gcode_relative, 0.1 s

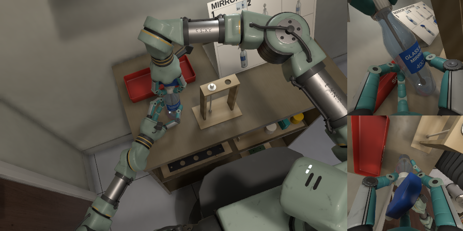R 501 122 202, 0 0 -100, -99 16 0, 27, tips 0 -24 146, 17 12 146, -18 10 146. L 513 139 87, 68 -73 0, -73 -68 0, 40, tips 0 49 146, 6 -16 140, -8 -16 140. Base. Camera 83 176 883, 42 -5 -90, -32 -94 -10

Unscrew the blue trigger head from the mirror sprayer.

T1 G91 G1 X-0.3 Y-0.7 Z0.1 A0.1 B0.1 C9.6 S12.3
T2 G91 G1 X0.0 Y0.0 Z0.0 A0.0 B0.0 C0.0 S25.5
T2 M100 (index) 1.1 0.2 1.2
T2 M100 (middle) -0.8 1.1 0.8
